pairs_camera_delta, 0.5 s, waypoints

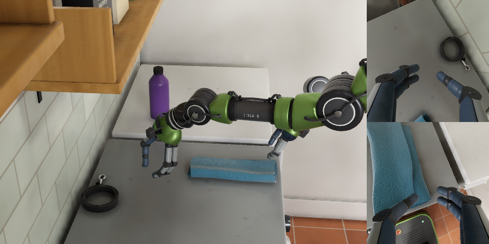R 276 82 1709, -39 60 70, 33 -61 71, 36, tips 0 -27 145, 12 26 147, -12 26 147. L -83 122 1503, -36 87 33, -69 -49 54, 34, tips 0 26 146, 12 -25 147, -12 -25 147. Camera 970, -1 -87 -49

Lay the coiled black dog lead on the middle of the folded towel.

R: position x=-126 y=-108 z=+92 rotation rx=+1.6 ry=+2.1 rz=+12.8 grip=+1 thumb thumb_x=+0 thumb_y=+0 thumb_z=+0 index index_x=+0 index_y=+0 index_z=+0 middle middle_x=+0 middle_y=+0 middle_z=+0 | L: position x=-13 y=+7 z=-15 rotation rx=+0.0 ry=-4.5 rz=-1.8 grip=+1 thumb thumb_x=+0 thumb_y=+0 thumb_z=+0 index index_x=+0 index_y=+0 index_z=+0 middle middle_x=+0 middle_y=-1 middle_z=+0
